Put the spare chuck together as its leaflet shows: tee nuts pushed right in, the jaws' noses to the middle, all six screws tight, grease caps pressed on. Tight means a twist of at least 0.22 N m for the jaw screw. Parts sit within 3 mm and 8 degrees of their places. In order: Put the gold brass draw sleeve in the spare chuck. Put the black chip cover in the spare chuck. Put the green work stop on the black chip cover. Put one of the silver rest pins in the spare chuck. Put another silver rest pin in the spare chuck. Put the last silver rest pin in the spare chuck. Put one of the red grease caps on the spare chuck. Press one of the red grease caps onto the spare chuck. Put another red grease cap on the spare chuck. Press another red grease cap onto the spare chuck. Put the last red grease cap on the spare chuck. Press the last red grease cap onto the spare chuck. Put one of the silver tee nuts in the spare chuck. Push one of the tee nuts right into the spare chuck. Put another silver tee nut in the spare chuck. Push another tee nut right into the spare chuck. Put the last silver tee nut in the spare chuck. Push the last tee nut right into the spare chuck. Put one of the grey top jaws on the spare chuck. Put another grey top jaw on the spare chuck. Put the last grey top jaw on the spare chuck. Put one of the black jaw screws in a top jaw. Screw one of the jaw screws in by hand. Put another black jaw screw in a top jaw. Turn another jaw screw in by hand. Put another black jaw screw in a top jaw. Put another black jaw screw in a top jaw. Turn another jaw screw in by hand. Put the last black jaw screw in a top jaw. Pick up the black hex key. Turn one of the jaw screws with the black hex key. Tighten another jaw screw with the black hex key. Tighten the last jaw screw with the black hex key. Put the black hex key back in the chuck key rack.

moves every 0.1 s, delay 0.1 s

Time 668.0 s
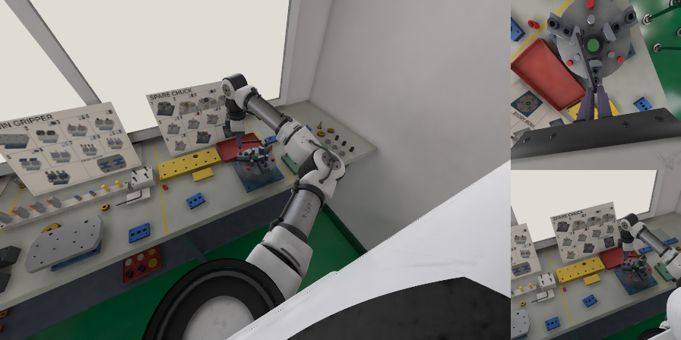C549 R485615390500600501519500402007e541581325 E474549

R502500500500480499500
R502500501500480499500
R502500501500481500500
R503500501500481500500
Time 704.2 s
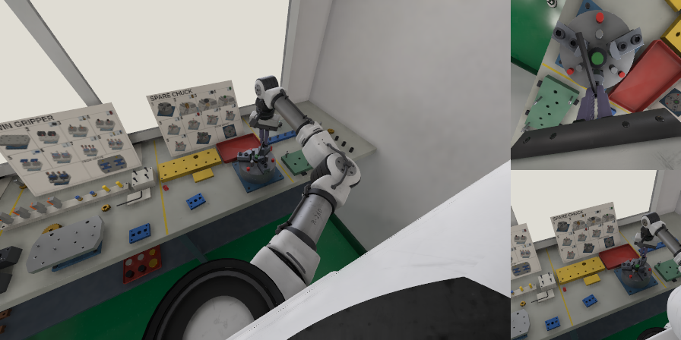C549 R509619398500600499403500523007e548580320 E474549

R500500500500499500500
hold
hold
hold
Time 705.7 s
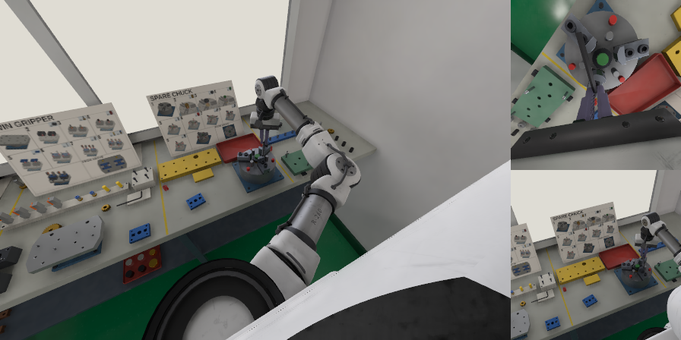C549 R510620398500600499400500504007e548581320 E474549

R500503500500486500500
R500504500500491500500
hold
R500502500500501500500
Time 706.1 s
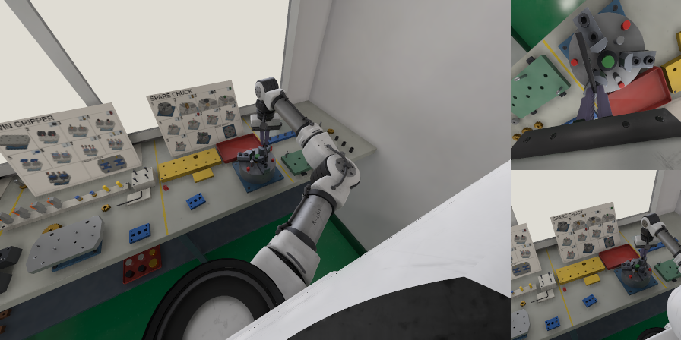C549 R510621398500600499401500489007e548581319 E474549

R500502500500504500500
R500503500500506500500
hold
hold
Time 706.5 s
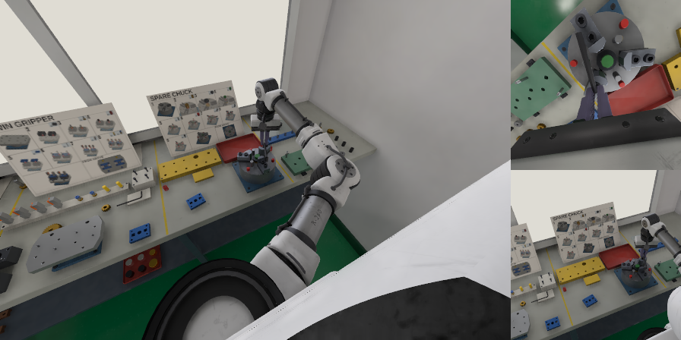C549 R510621398500600499400500495007e548582320 E474549

hold
R500503500500498500500
R499502500500495500500
R499502500500493500500
R499502500500493500500
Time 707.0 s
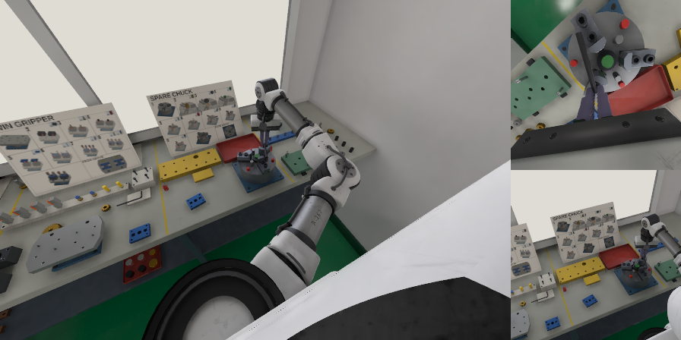C549 R510621398500600500400500491007e549582319 E474549

R499502500500499500500
R499502500499505500500
R499502500499506500500
hold
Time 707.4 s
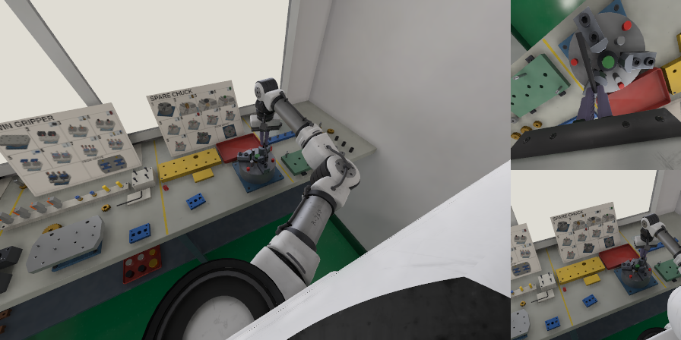C549 R510621398501600499400501491007e548582320 E474549

R500502500
hold
hold
R500501500500503500500
R500501500500506500500
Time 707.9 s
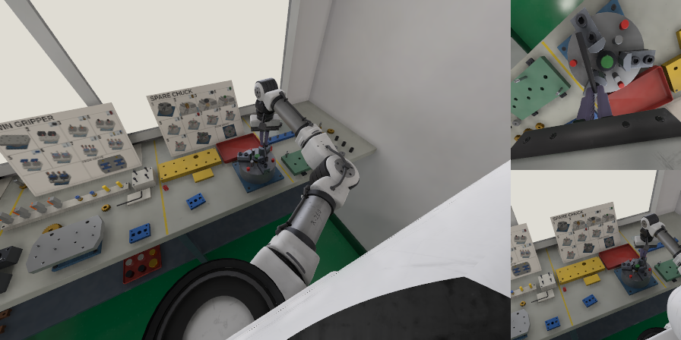C549 R509621398500600499400500495007e548582320 E474549

R500501500500508500500
R500501500500509500500
R500501500500509500500
R501500500500509500500
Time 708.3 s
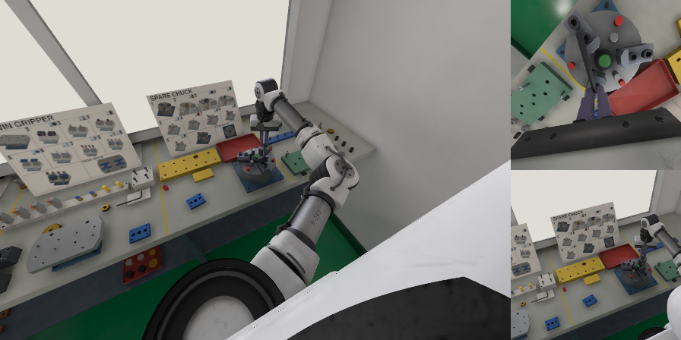C549 R509621398500600499400500506007e548583320 E474549

R501500500500510500500
R500500500500510500500
R500500500500510500500
R500500500500509500500
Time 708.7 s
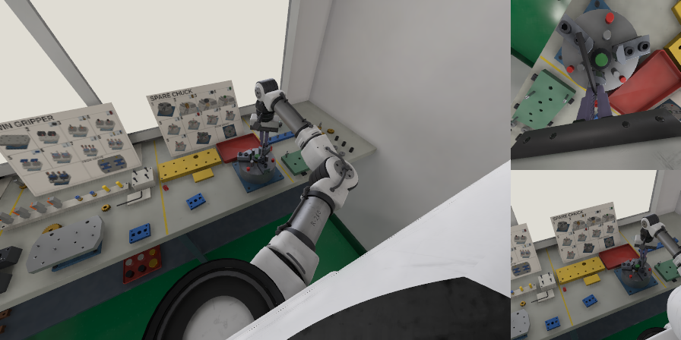C549 R509621398500600499402500520007e548583320 E474549

Re505480498
R500500500500502500500
hold
hold
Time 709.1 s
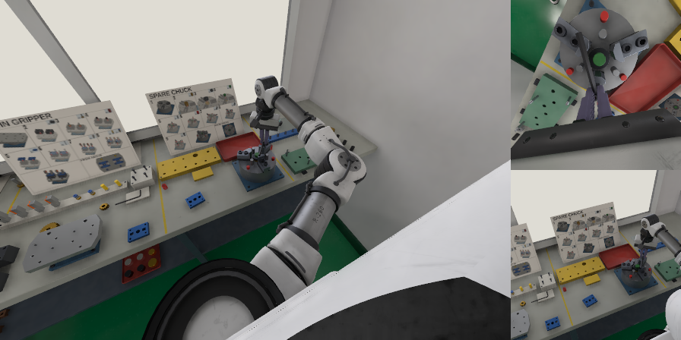C549 R509619398500600499403500525007e549576319 E474549

hold
R500501500
R499502500
hold
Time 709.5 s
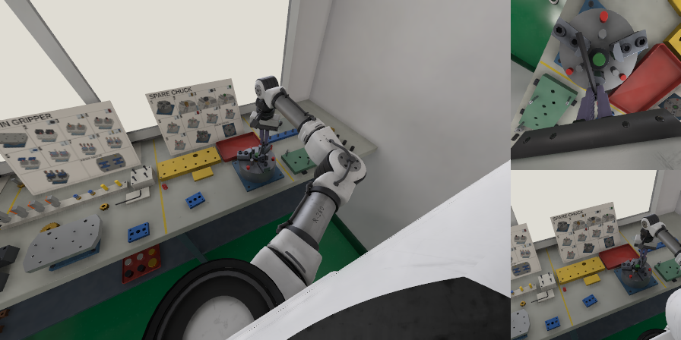C549 R509619398500600499403500525007e549577319 E474549

hold
hold
R500500500500510500500
R500500500500522500500
R500500500500536500500
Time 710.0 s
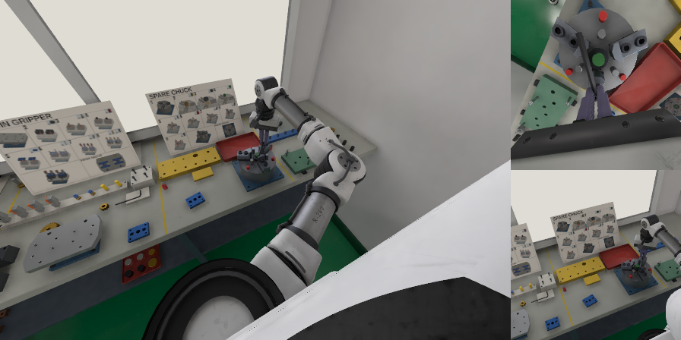C549 R509620398500600499406500534007e549577319 E474549

R500500500500546500500e500500500
R500500500500550500500
R500500499500551500500
R500500500500551500500e500502500
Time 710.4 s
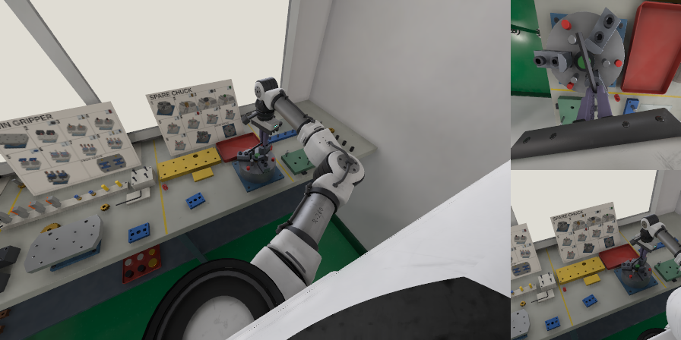C549 R509621398499600500454500589007e549579319 E474549

R500500500499552500500
R500500500499552500500e499501501
R500500500500551500500
R500500499500551500500
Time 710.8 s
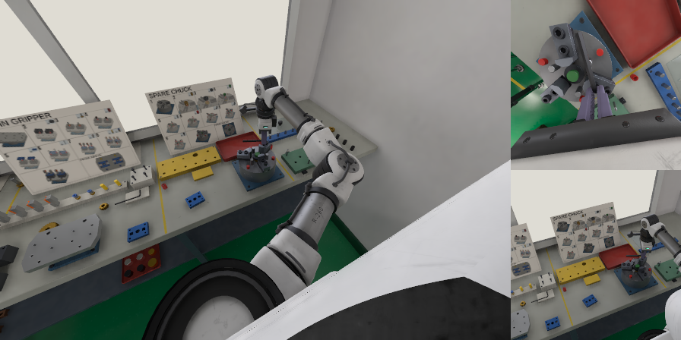C549 R509618399499600500518500598007e549577319 E474549

R500500500500552500500e500501500
R500500500500552500500
R500500500500551500500
R500500499500551500500e500502500
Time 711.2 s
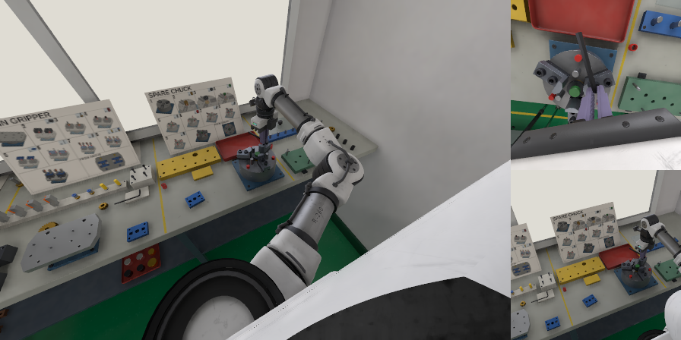C549 R509618399499600501580500559007e549579319 E474549

R500500500499552500500e502490499
R500500500500552500500e502488499
R500500499500552500500
R500500499500551500500e501501499
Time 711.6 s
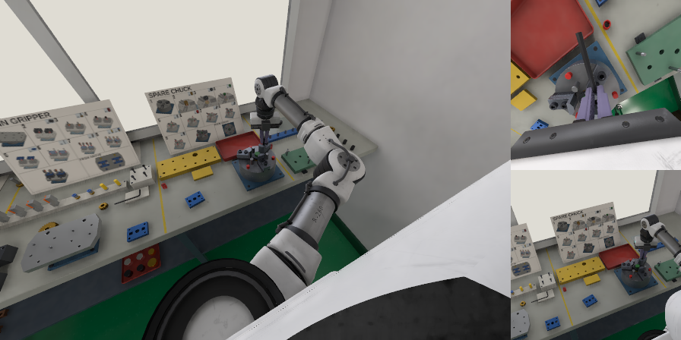C549 R510619399500600501599500489007e549576319 E474549

R500500500500551501500
R500500500500552500500e500501500
R500499500500552500500
R500499500500551500500
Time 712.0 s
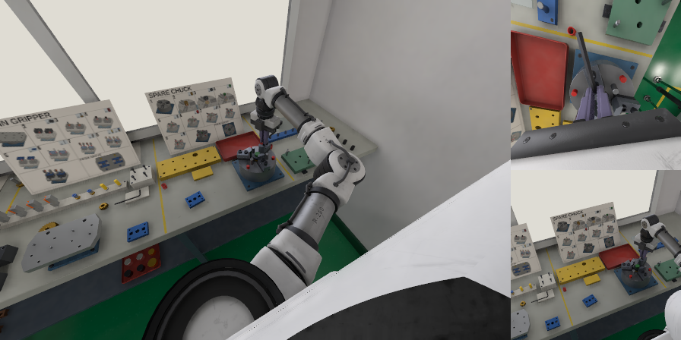C549 R510618399501600501565500424007e549577319 E474549

R500499500500551500500e500502500
R500500499500552500500
R500500499500552500500
R500499500500551501500e499501500
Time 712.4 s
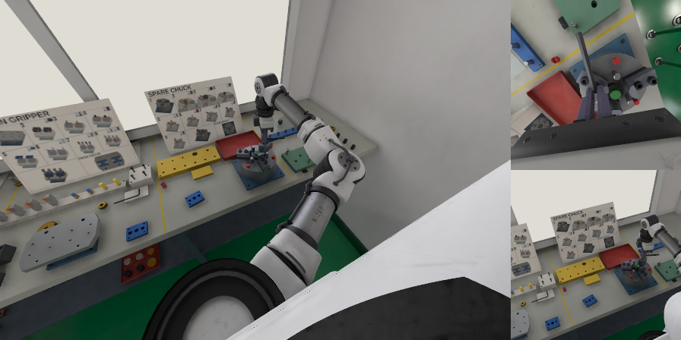C549 R510617398501600500496500400007e549577319 E474549

R499499500500550501500
R500500500500541500500
R500501500500530500500
R500500500500516500500
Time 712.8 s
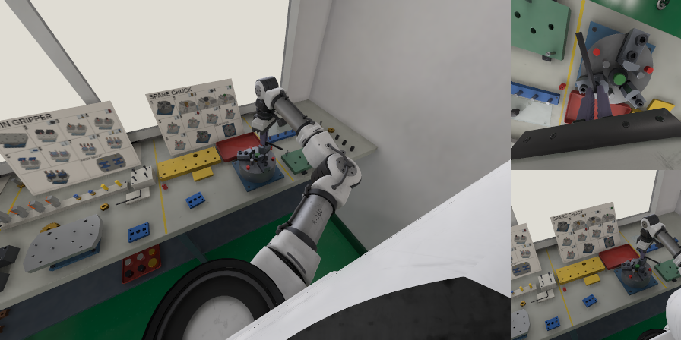C549 R510620398501600500436500423007e548581320 E474549

R500500500500506500500e500497500
hold
hold
hold
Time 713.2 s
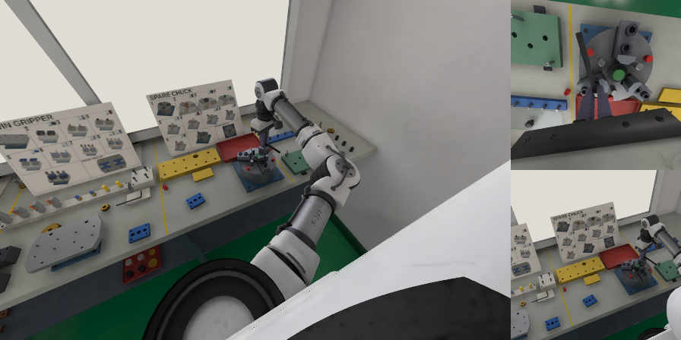C549 R510621398500600500429500429007e548582319 E474549

R500500500500495500500
R500499500500491500500
R500498500500493500500
R500497500
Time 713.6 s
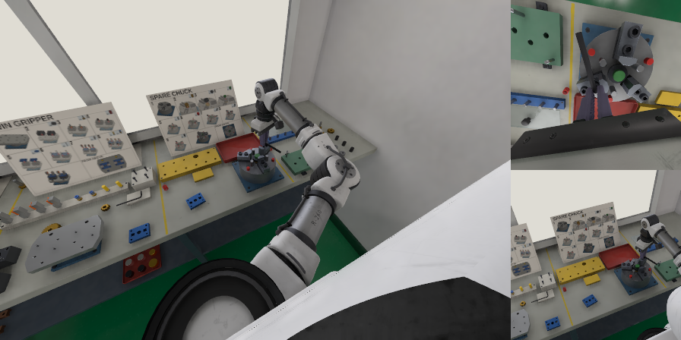C549 R510621398501600500435500424007e548582319 E474549

R500496500
R500496500
R500497500
hold
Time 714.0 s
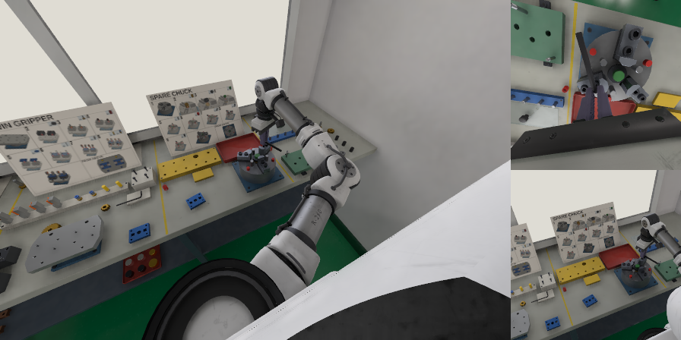C549 R510620398500600500436500423007e548581319 E474549

hold
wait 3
R501499500
hold
hold
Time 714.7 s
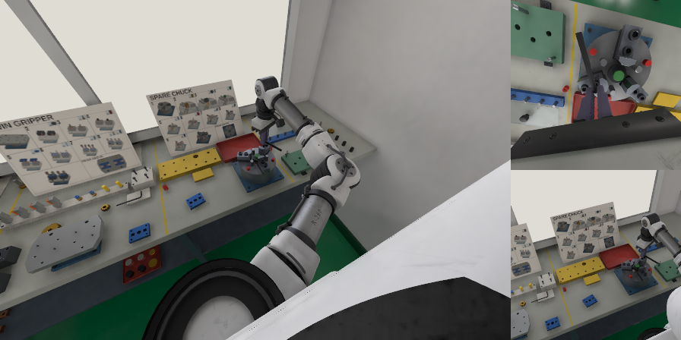C549 R510619398500600500436500423007e548581319 E474549

hold
R500500500500490500500
R499500500500478500500
R499500500500464500500
R500500500500454500500
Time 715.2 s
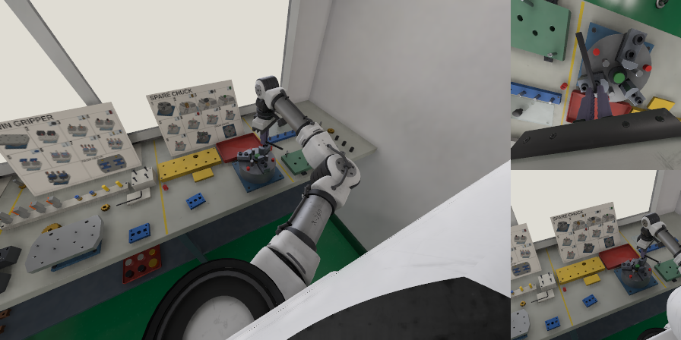C549 R510619398500600500453500412007e548581320 E474549

R500500500500450500500
R500500500500449500500
R500500500500449500500
R500500500500449500500
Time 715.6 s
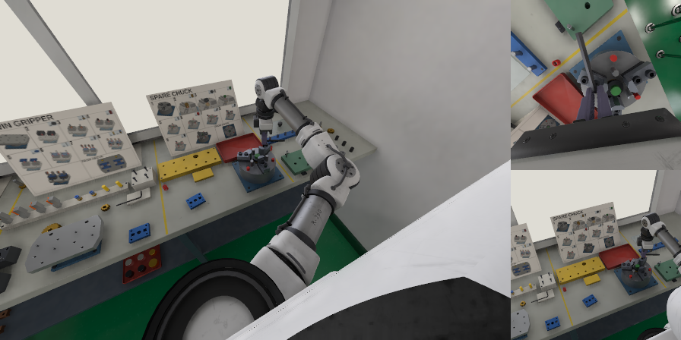C549 R510619399500600500533500406007e548582320 E474549

R500500500500449500500
R500500500500448500500
R500500500500448500500
R500500500500449500500
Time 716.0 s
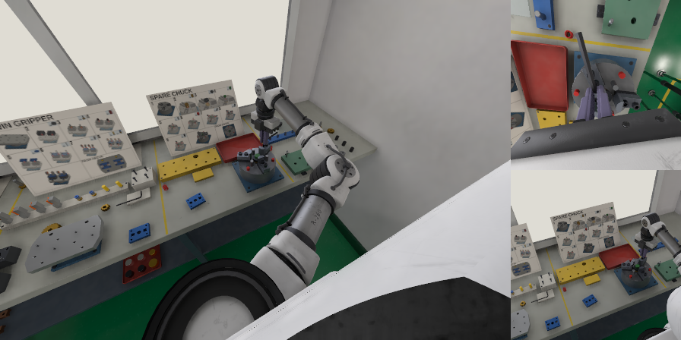C549 R510619399500600501584500445007e548582320 E474549

R500500500500449500500
R500500500500449500500
R500500500500449500500
R500500500500448500500
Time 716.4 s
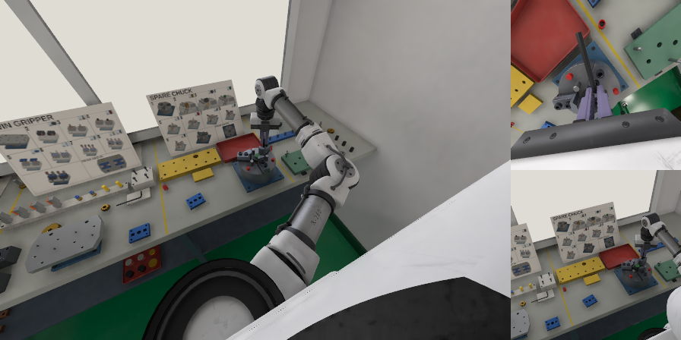C549 R509619399499600500599501516007e548582320 E474549

R500500500500448500500
R500500500500449500500
R500499500501449500500
R500499500501449500500
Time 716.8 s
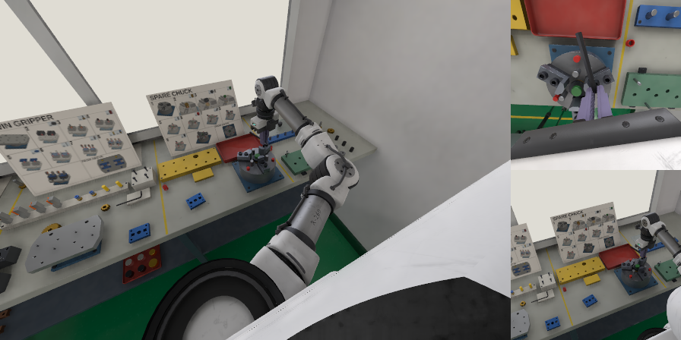C549 R509619399499600500561501579007e548582320 E474549

R500500500500449500500
R500500500500448500500
R500500500500448500500
R500500500500449500500
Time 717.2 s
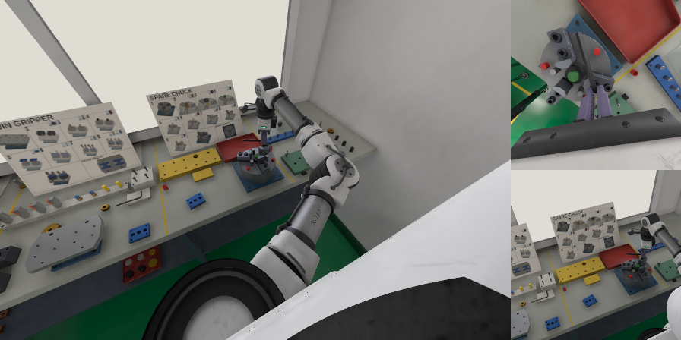C549 R509619399499600500491500600007e548582320 E474549

R500500500500449500500
R500500500500448500500
R500500500500448500500
R500500500500451500500
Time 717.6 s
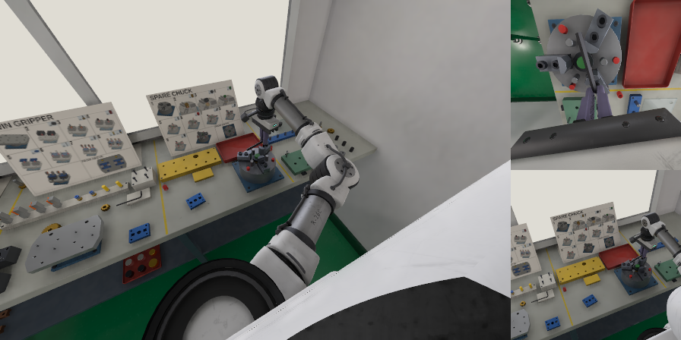C549 R509619398500600499420500559007e548582320 E474549

R500500500500459500500
R500500500500470500500
R500500500500484500500
hold
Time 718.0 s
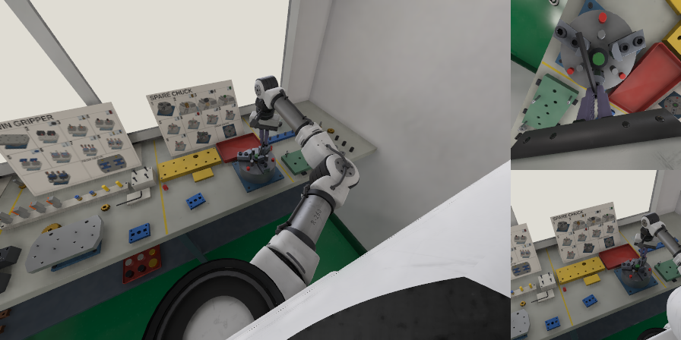C549 R509619398500600499402500520007e548581320 E474549

R500500500500499500500
hold
hold
R500501500500498500500
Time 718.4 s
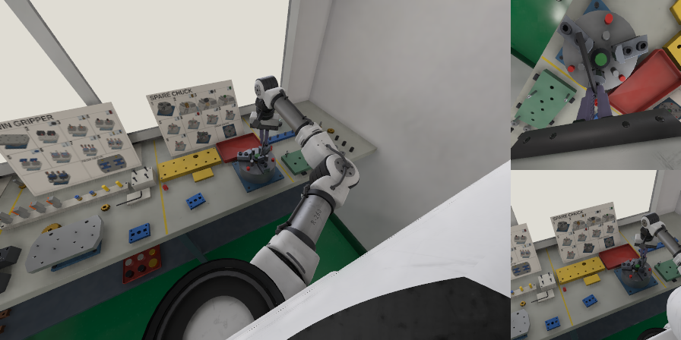C549 R509619398500600499402500518007e548581320 E474549

R500503500500496500500
R500503500
R500503500
R500502500500503500500
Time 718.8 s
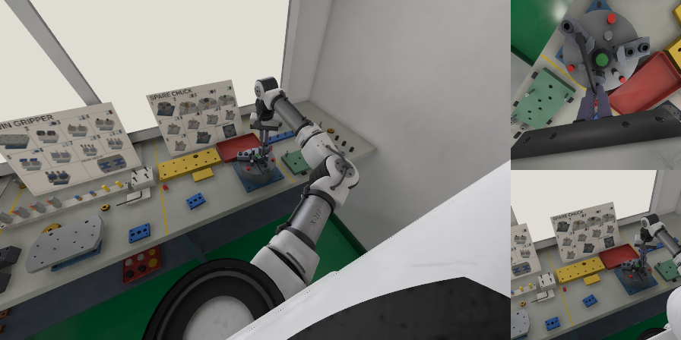C549 R509620398500600499401500514007e548582320 E474549

R500502500500506500500
R500502500500507500500
R500502500500507500500
hold
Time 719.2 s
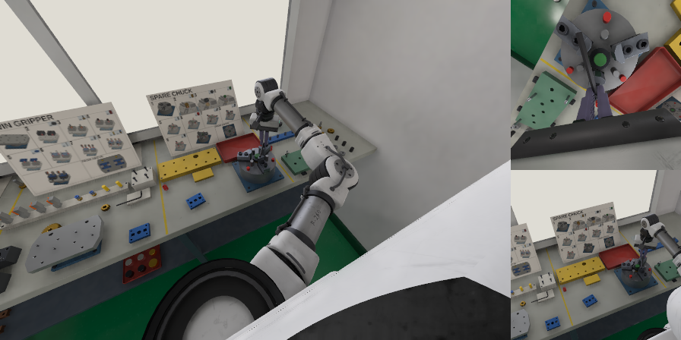C549 R509621398500600499403500523007e548583320 E474549

hold
hold
R500500500
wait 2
R500500500500511500500
R500500500500523500500
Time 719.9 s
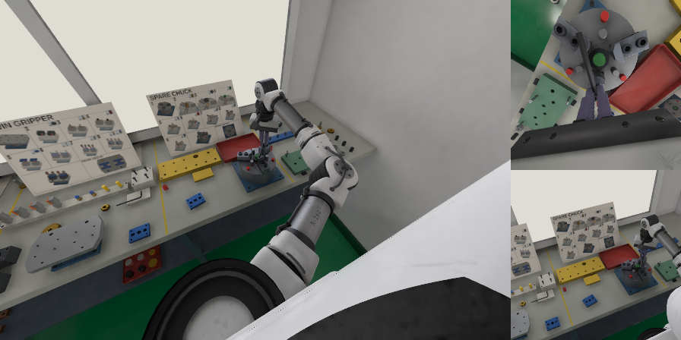C549 R509621398500600499404500529007e548583320 E474549

R500500500500536500500
R500500500500545500500
R500500500500550500500
R500500500500552500500
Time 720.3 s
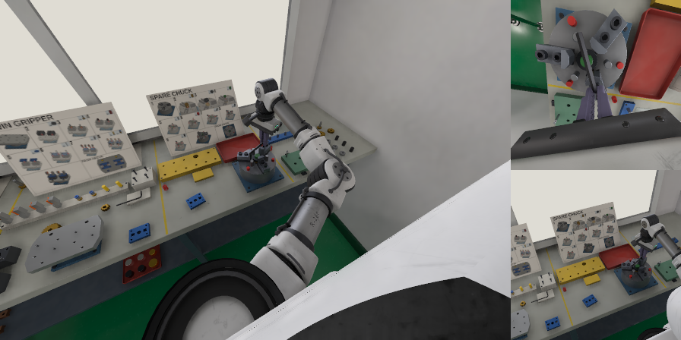C549 R509621398499600499438500579007e547586320 E474549

R500500500500552500500
R500500500500551500500
R500500500500551500500
R500500500500552500500
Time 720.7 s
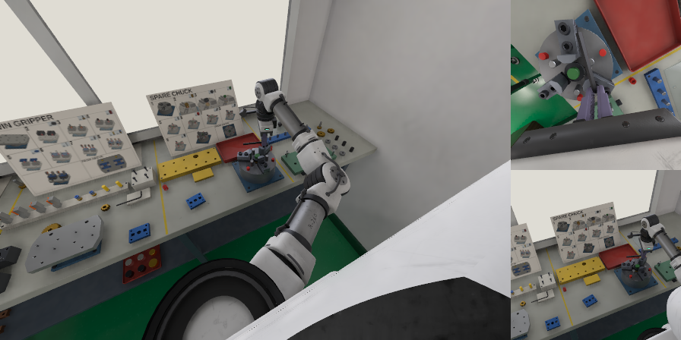C549 R509621399499600500518500598007e546590320 E474549

R500500499499552500500
R500500500499552500500
R500500500500552500500e516456494
R499500500500551500500e521440492
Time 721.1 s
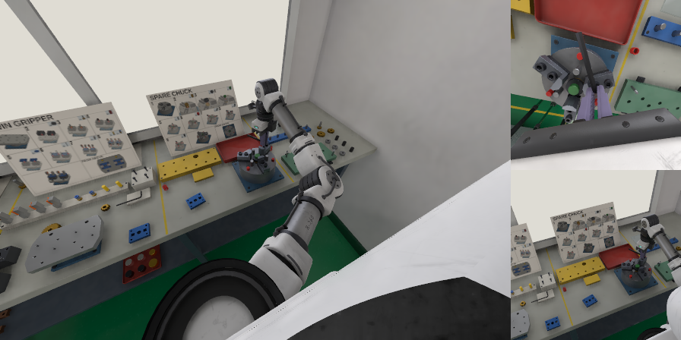C549 R509622399500600500574500567008e546587320 E474549

R502499499500552500500
R500500499500552501500e501498499
R500500500500552500500
R500500499500552500500e500502500
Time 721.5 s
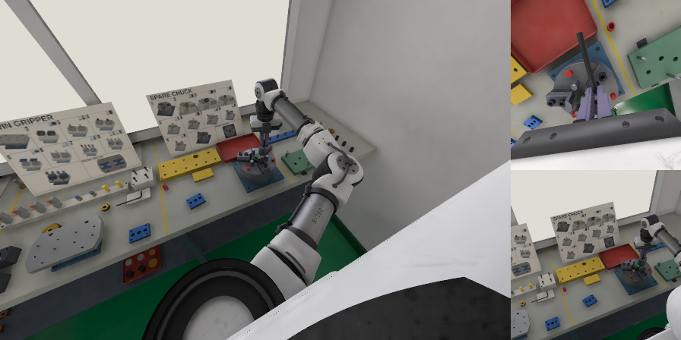C549 R510622399500600501600500498007e549580319 E474549

R500500499500552500500
R500500500499552500500
R499500500499551500500
R499500499500551500500e501501499
